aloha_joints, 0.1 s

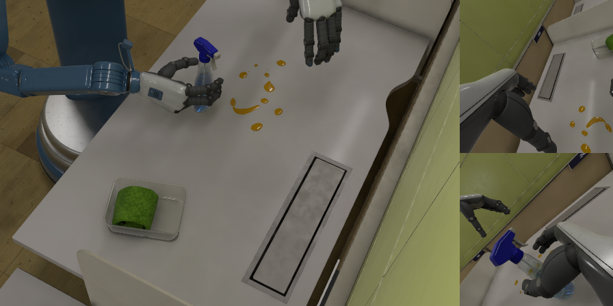R joints 25 14 -45 110 63 -43 55, 557 249 151, -40 89 -21, 92 40 -5, 84, tips 21 14 176, 34 118 178, 9 120 177, -14 57 94, -30 55 84. L joints 33 63 -1 119 64 -98 27, 633 490 310, 0 0 -100, -100 0 0, 136, tips 21 15 175, 30 -148 177, 6 -149 178, -18 -150 173, -40 -147 146. Torso joints 429. Camera 1705 -138 1493, -53 23 -82, 30 95 7
[0.574, 1.106, -0.012, 2.083, 1.119, -1.717, 0.464, 1.00, 0.021, 0.015, 0.175, 0.030, -0.148, 0.177, 0.006, -0.149, 0.178, -0.018, -0.150, 0.173, -0.040, -0.147, 0.146, 0.435, 0.241, -0.790, 1.919, 1.098, -0.747, 0.955, 0.61, 0.021, 0.014, 0.176, 0.034, 0.118, 0.178, 0.009, 0.120, 0.177, -0.014, 0.057, 0.094, -0.030, 0.055, 0.084, 0.429]

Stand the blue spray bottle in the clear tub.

[0.574, 1.106, -0.012, 2.083, 1.119, -1.718, 0.464, 1.00, 0.021, 0.015, 0.175, 0.030, -0.148, 0.177, 0.006, -0.149, 0.178, -0.018, -0.150, 0.173, -0.040, -0.147, 0.146, 0.432, 0.240, -0.789, 1.919, 1.096, -0.745, 0.957, 0.59, 0.021, 0.017, 0.176, 0.034, 0.116, 0.178, 0.009, 0.119, 0.177, -0.014, 0.057, 0.094, -0.030, 0.056, 0.083, 0.429]
